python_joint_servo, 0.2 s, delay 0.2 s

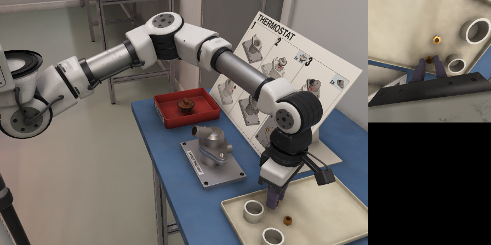R joints -1 107 98 88 72 83 -13, 649 -383 24, 0 0 -100, -95 -31 0, 24. Torso joints 558. Camera 231 -688 568, 42 69 -58, 86 -52 0
arm.servo_j([-0.017, 1.875, 1.711, 1.544, 1.259, 1.448, -0.227])
arm.gripper.move(0.024)
torso.move(0.558)

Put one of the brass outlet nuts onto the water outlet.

arm.servo_j([-0.017, 1.869, 1.717, 1.546, 1.265, 1.441, -0.228])
arm.gripper.move(0.021)
